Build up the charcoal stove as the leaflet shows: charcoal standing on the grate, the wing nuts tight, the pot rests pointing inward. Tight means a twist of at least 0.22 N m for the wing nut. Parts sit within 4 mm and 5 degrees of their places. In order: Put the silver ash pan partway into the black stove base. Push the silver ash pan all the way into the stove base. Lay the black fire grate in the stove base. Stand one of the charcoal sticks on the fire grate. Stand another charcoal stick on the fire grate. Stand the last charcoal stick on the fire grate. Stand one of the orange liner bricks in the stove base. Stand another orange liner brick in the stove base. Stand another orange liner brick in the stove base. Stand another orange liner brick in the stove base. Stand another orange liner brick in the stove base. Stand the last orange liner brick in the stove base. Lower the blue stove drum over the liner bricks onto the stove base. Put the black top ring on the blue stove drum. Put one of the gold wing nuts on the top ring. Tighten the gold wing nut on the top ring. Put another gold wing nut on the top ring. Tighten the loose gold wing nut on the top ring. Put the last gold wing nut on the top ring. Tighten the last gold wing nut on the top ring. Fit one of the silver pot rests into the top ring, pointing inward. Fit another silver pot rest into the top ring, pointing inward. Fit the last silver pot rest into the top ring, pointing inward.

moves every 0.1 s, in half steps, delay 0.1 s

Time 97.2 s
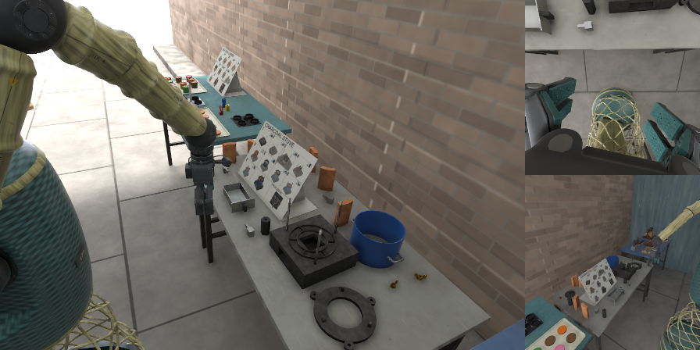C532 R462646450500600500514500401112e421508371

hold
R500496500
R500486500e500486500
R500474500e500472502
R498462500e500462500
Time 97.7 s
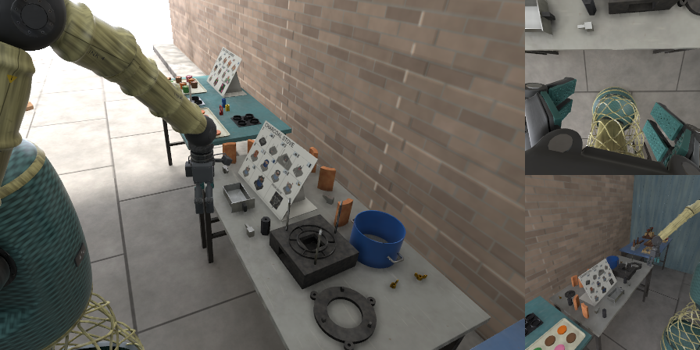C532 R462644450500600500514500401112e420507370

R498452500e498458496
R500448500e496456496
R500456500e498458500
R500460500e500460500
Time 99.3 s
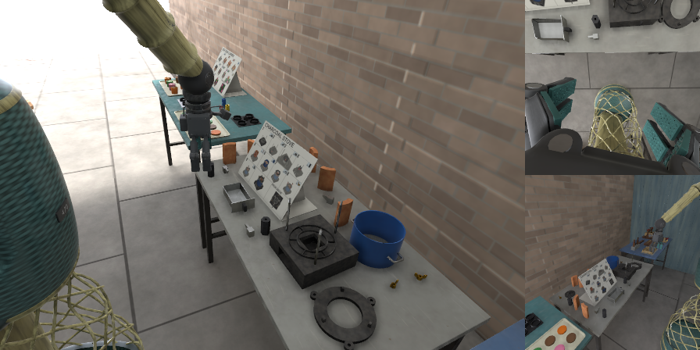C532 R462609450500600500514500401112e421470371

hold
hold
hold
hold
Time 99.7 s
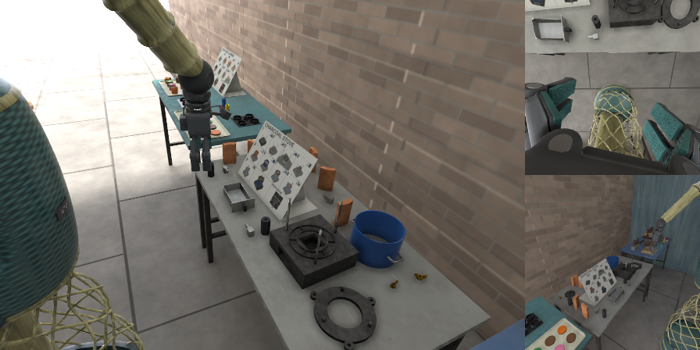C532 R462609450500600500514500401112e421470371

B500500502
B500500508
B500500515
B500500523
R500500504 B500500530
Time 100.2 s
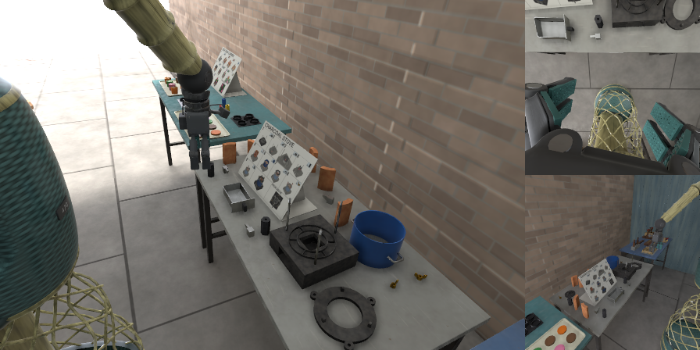C532 R460608452500600500516500401112e421470372

B500500537
B500500544
R498498500 B500500550
B500500557
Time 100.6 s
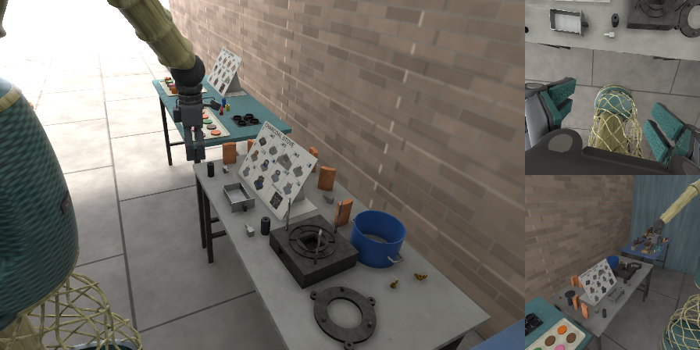C532 R453609465500600500527500404112e422470381

R498500502 B500500562
B500500567
B500500571
B500500574
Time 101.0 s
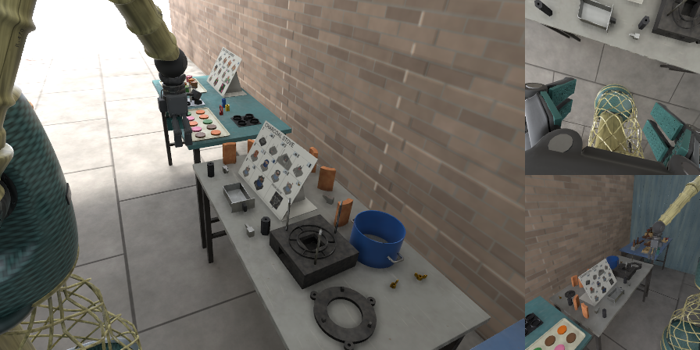C532 R436609485500600500544500410112e422470396

B500500578
B500500581
B500500582
B500500583
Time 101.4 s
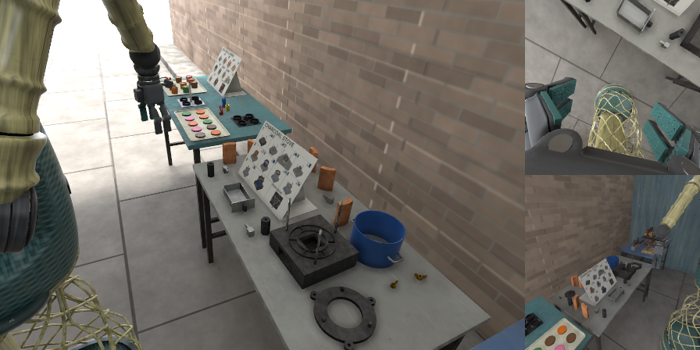C532 R411609504500600500564500423112e418470415

B500500583
B500500582
B500500582
B500500579
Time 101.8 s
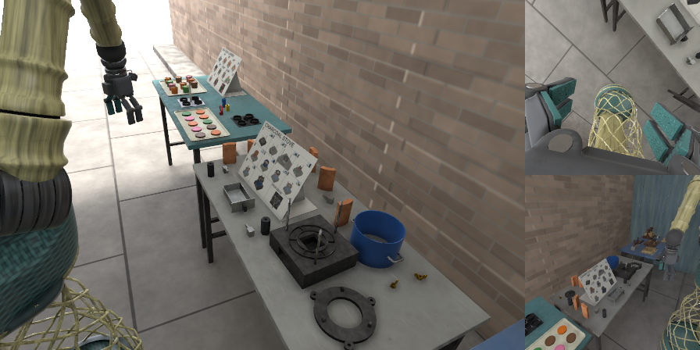C532 R375609519500600500583500444112e406470437

B500500576
B500500573
B500500570
B500500566
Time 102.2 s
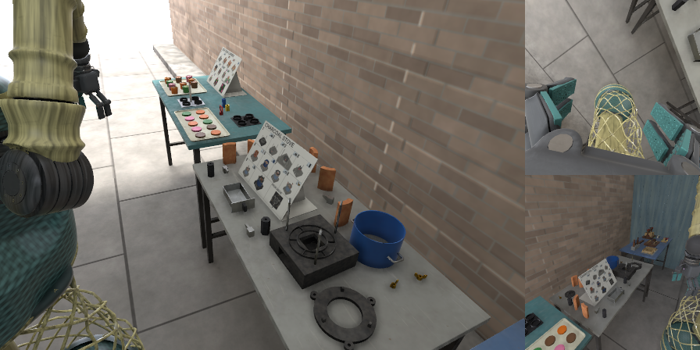C532 R345608523500600500594500465112e393470450

B500500560
B500500555
B500500548
B500500542
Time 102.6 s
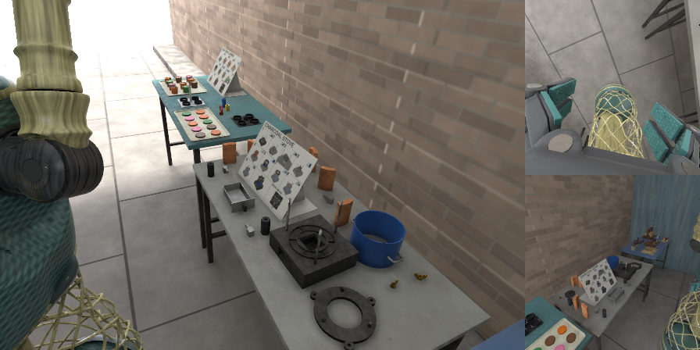C532 R323609521500600500598500480112e384470456

B500500535
B500500529
R502500500 B500500521
B500500513
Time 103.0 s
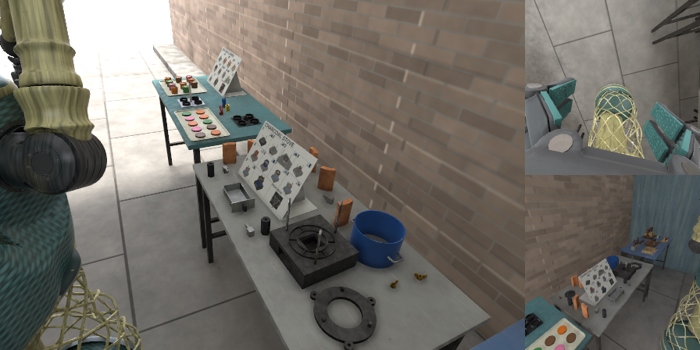C532 R308609519500600500600500491112e376470461

R504498500
B504500501
B510500500
B518500500
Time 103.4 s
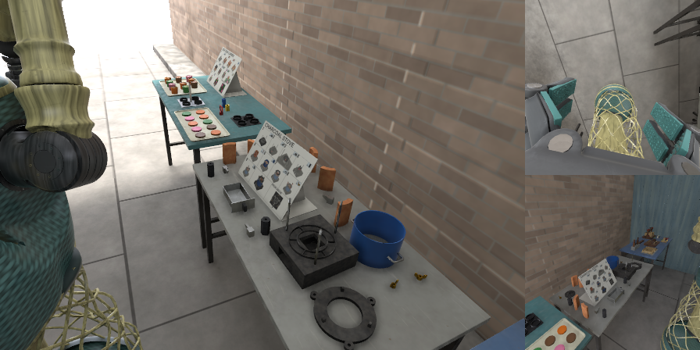C532 R306608518500600500600500494112e375470463

B526500500
B533500499
R500502502 B540500499
B547500500
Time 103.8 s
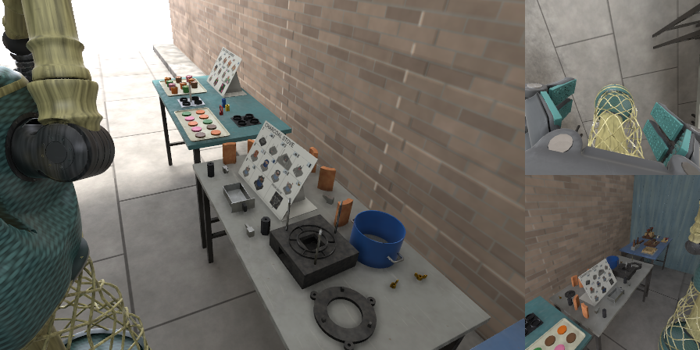C532 R307608529500600500600500494112e376470473

B553500500
B557500500
B561500500
B566500501
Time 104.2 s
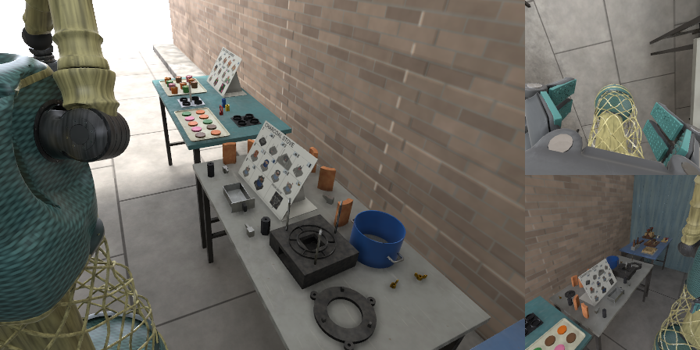C532 R308609552500600500600500493112e377470495

B569500501
B569500500
B570500500
B569500500
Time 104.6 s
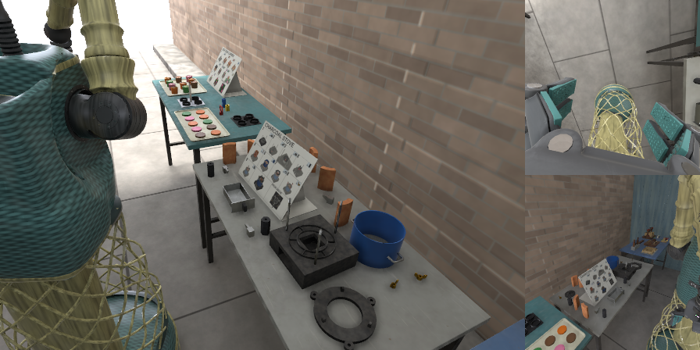C532 R310609581500600500600500494112e379470525

B569500500
B567500500
B564500500
B559500500
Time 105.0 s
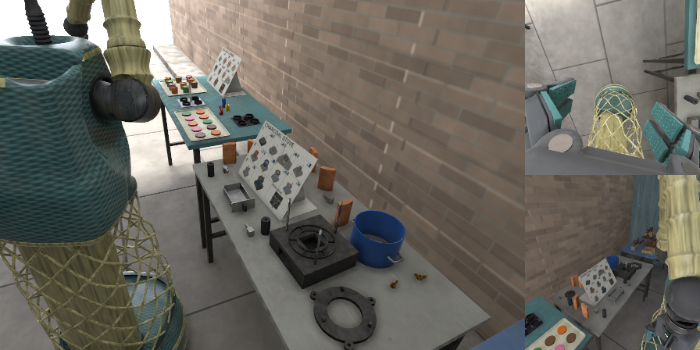C532 R312609615500600500600500494112e382470562

B555500501
B550500501
B543500500
B537500500
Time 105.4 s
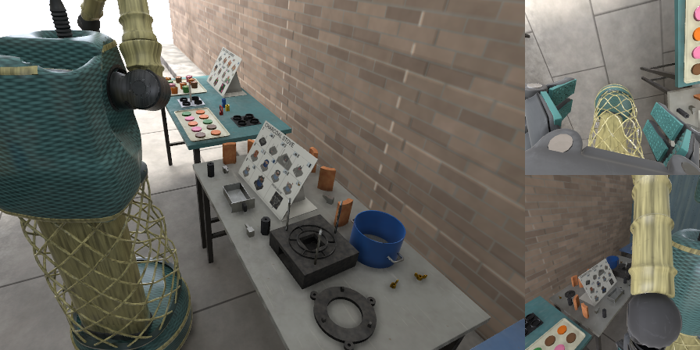C532 R313609635500600500600500494112e383470579

B530500500
B522500500
B514500500
hold
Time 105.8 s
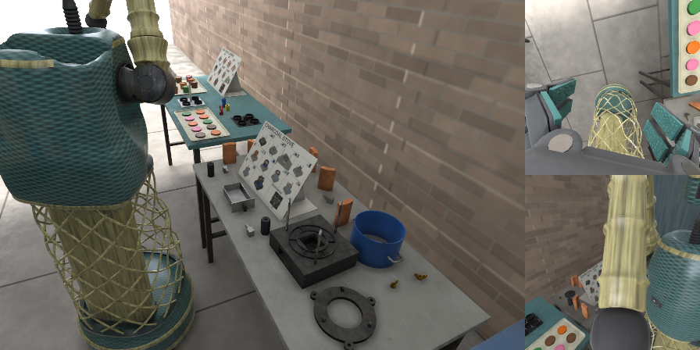C532 R314609650500600500600500494112e384470594

B501500496
B500500488
B499500478
B499500468
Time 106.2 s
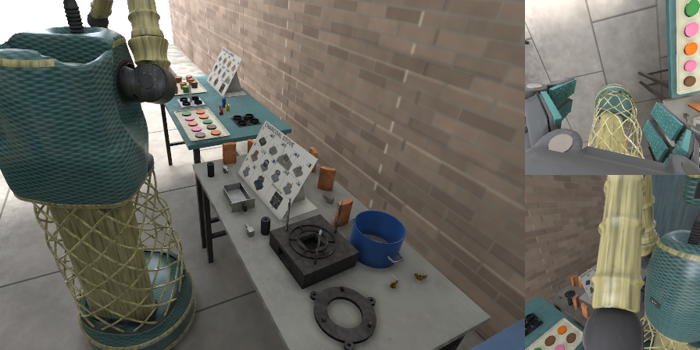C532 R316608650500600500600500492112e385470594

R502498500 B500500459
R502498498 B500500451
R502500500 B499500444
B499500437
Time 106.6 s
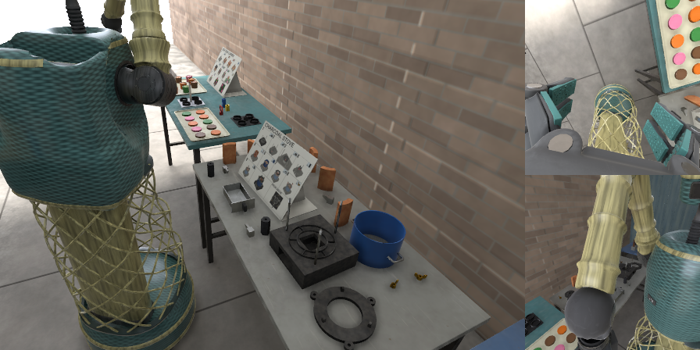C532 R332608654500600500598500480112e393470589

B500500432
B500500427
R502500500 B500500423
B500500421
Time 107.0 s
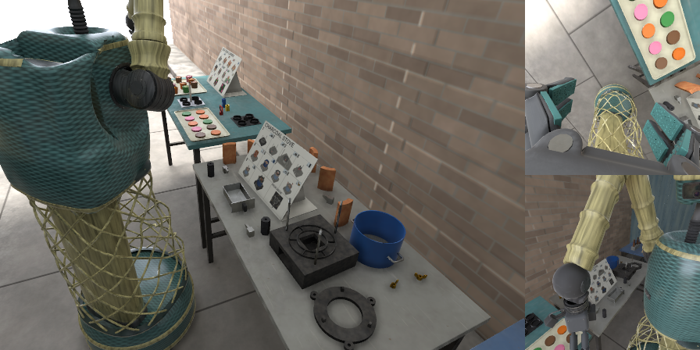C532 R364609655500600500591500458112e410470575

B500500420
B500500420
B500500420
B500500424
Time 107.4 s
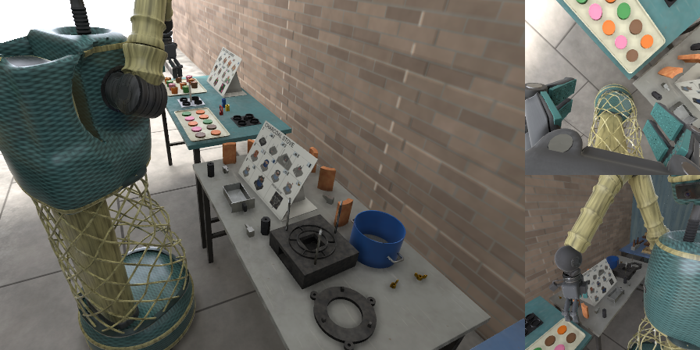C532 R392608649500600500580500440112e419470563

B500500427
B500500432
B500500437
B500500444
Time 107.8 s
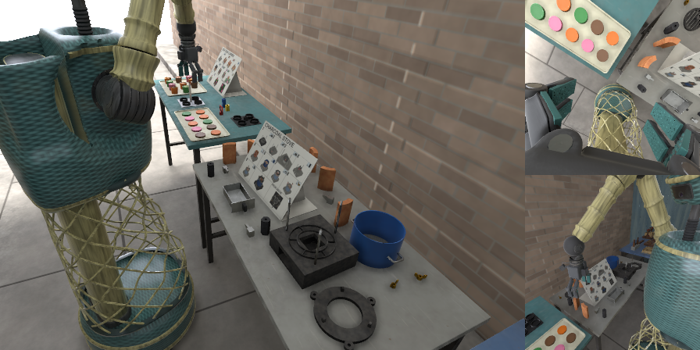C532 R422608634500600500563500422112e428470544

R498500502 B500500451
B500500460
R498500502 B500500468
B500500478
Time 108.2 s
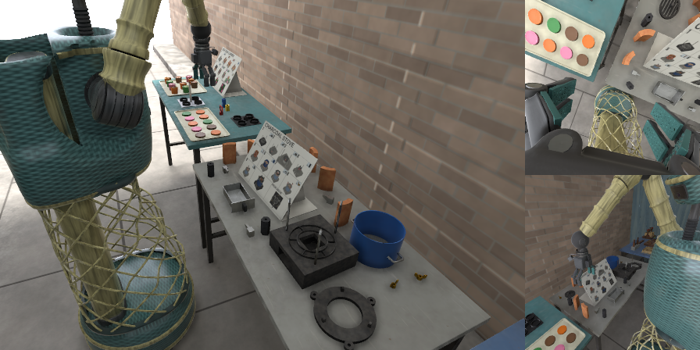C532 R436608624500600500552500415112e430470535

B500500488
R498500502
hold
hold
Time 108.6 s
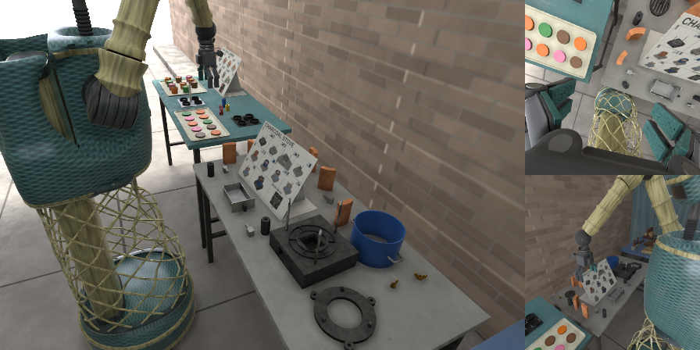C532 R440608621500600500548500412112e430470532

hold
hold
R506510486500494500500
R512524472500486500500
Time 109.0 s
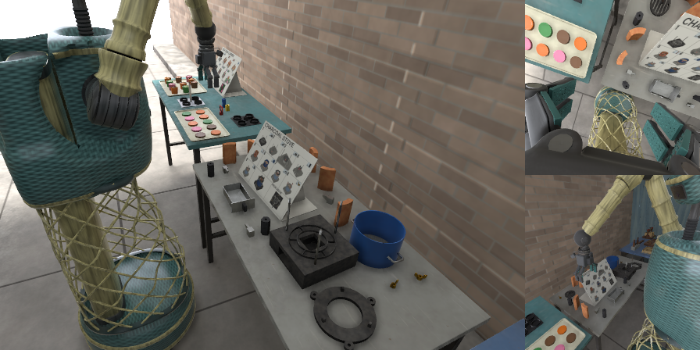C532 R440608621500600500548500412112e430470532

R523538456500478500500
R531548442500472500500
R535558430500466500500
R537566423500462500500
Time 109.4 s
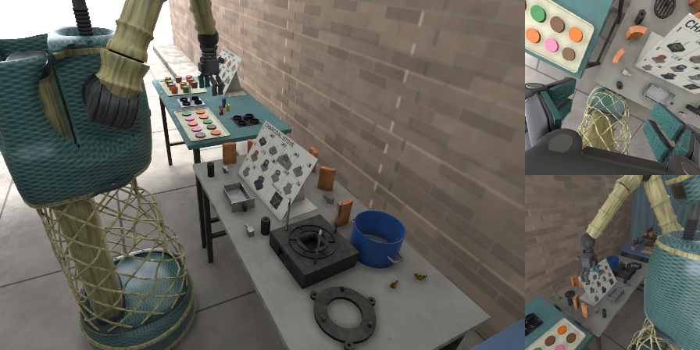C532 R445616612500600500561500421112e437471529

R539570419500460500500e566522477
R541570417500460500500e564524479
R541572415500458498500e556524485
R541572415500458498500e550526489
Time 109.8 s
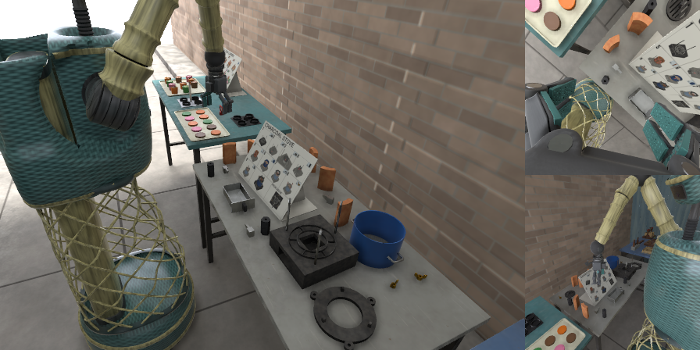C532 R454631594499600500582501443112e452476524

R539570417500460498500e548528493
R541570419498460498500e546528497
R543570419498458498500e542530503
R543570415500458500500e536530507
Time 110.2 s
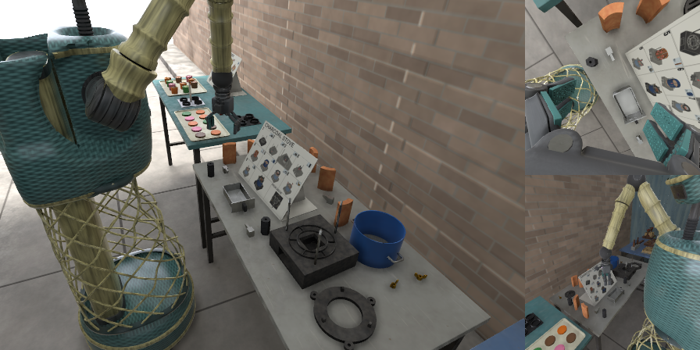C532 R464649574500600500597500476112e467484521

R541570415500460500500e532532514
R541570419498460498500e528534528
R541570421500460496500e517536546
R539568421500460498500e499536572
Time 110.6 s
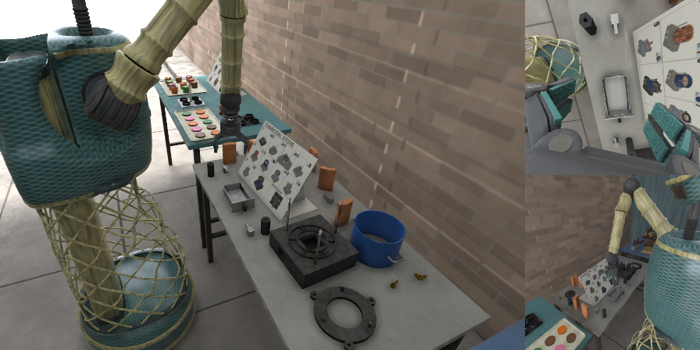C532 R472663557499600500600501504112e473490523

R535562424498464498500
R533554434498470498500e456548631
R525546452498476498500e462554619
R520538466500482498500e477552590
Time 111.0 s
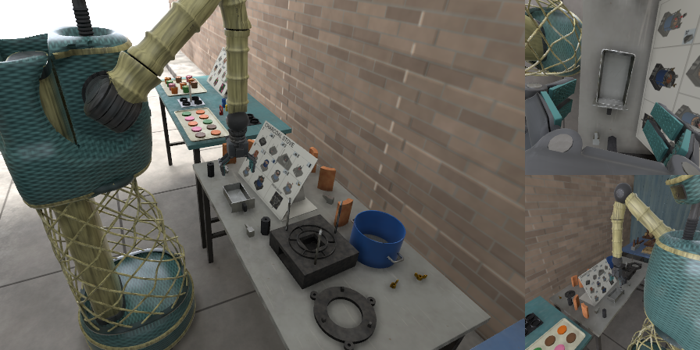C532 R480677541499600500595501531112e471500542

R516530478500488498500e489540556
R508520488498492498500e496526532
R502510496e498514518
Re496506512
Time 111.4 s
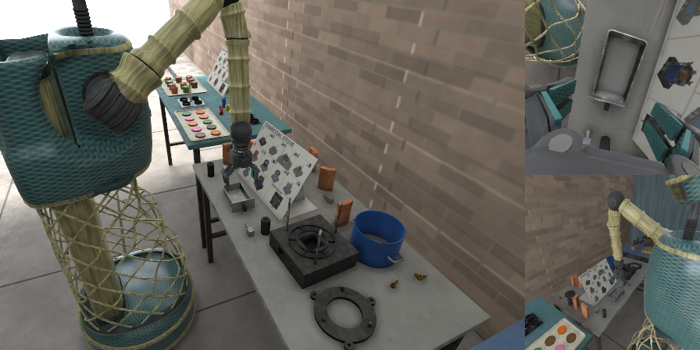C532 R483685535499600500591501541112e470509555

R500502500
hold
R500500500
hold
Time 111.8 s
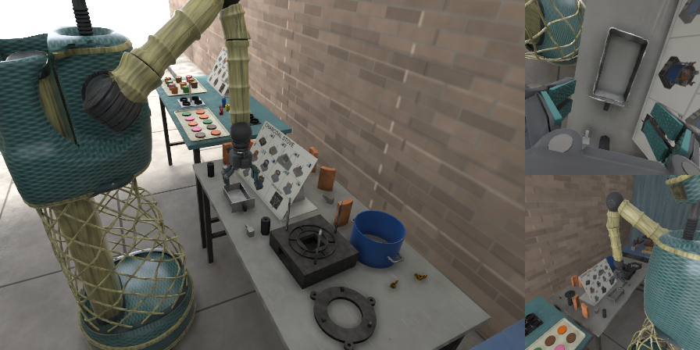C532 R483685535500600500591500541112e469510556

hold
R500514500e506516508
R500532500502500500500e514534516
R500550500e522554524
R500562498e528564526
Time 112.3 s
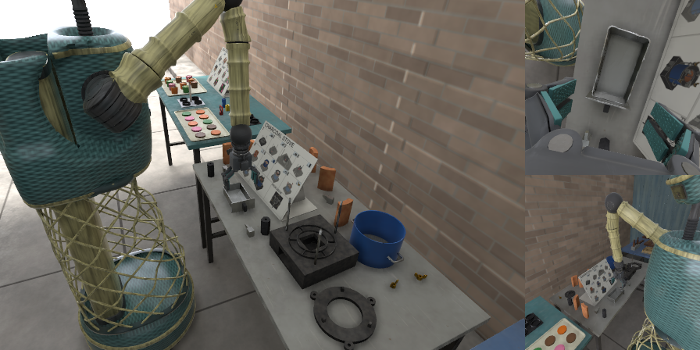C532 R483690535500600500591500541112e472516559

R500568498e532572524
R500568500e530572522
R500558500e520562524
R498548500e514552520
